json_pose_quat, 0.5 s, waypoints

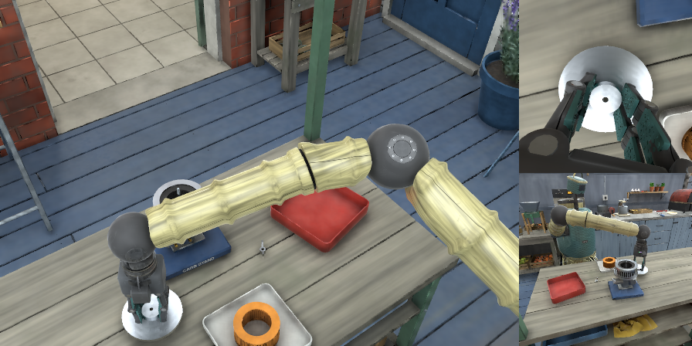R 825 131 830, 0 1 -100, -72 -70 0, 37. Base. Camera 277 428 1808, 46 -53 -71, -75 -66 0
{"arm": {"position": [0.825, 0.131, 0.830], "rotation": [0.003, -0.921, 0.388, 0.001], "gripper": 0.037}, "base": [0.000, 0.000, 0.000]}

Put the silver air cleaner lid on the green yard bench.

{"arm": {"position": [0.825, 0.131, 0.808], "gripper": 0.000}}
